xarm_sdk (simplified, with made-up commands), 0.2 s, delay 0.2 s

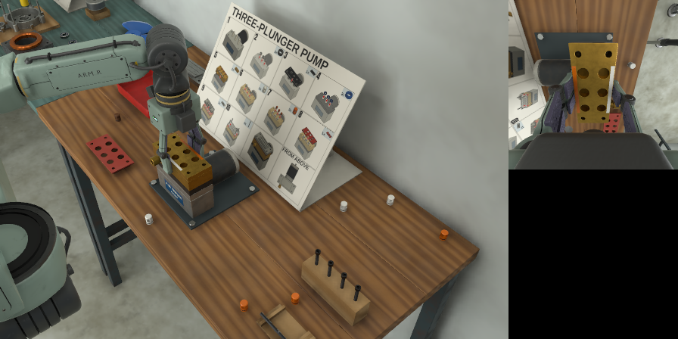R 577 239 116, 0 0 -100, -100 -7 0, 56. Base. Camera 258 -492 826, 41 60 -69, 82 -57 -1
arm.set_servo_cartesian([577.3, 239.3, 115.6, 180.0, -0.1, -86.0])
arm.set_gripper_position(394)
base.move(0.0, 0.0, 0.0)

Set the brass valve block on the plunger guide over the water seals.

arm.set_servo_cartesian([577.3, 239.3, 115.3, 180.0, 0.0, -85.9])
arm.set_gripper_position(488)
base.move(0.0, 0.1, 0.0)
